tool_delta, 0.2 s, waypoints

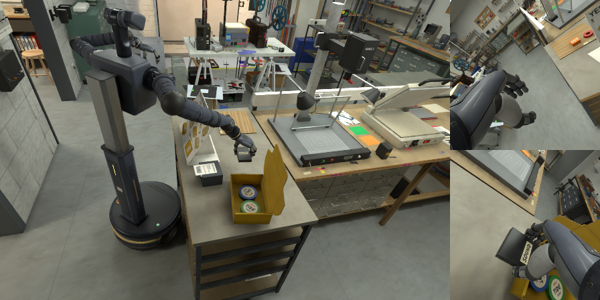R 162 846 1023, 0 100 0, 99 0 14, 64, tips 15 8 124, 21 87 125, 4 87 125, -13 88 122, -27 82 109. L -450 660 1712, 16 99 6, -93 17 -32, 44, tips 15 -17 124, 21 -76 125, 4 -76 125, -13 -76 121, -28 -79 110. Base. Camera 1860, 5 63 77, 100 -8 0

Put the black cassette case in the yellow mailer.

R453498503500500505485t502540491i500478498m500487498r500495500l500500500 L500500500500500500499t500500500i500500500m500499500r500500500l500500500 B500500500
